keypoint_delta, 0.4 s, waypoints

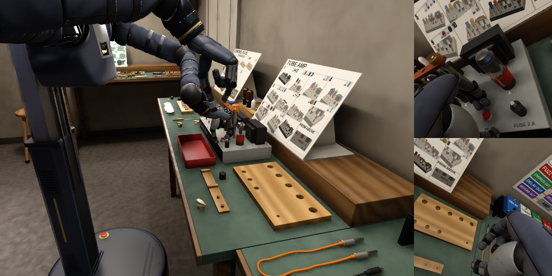R 25 138 586, 0 100 0, 100 0 6, 6, tips 15 32 124, 15 62 125, 6 43 74, -10 40 66, -21 39 60. L 59 381 921, 9 99 6, -83 11 -55, 37, tips 18 -18 124, 24 -69 125, 6 -71 125, -10 -40 65, -21 -39 59. Base. Camera 450, 0 38 92, 100 0 0

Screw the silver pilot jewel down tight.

R500500500496500501505500502t500501500i500500501m500500500r500500500l500500500 L501500499521497514475503487t498476495i499508498m500505497r500500496l501500497 B500500500
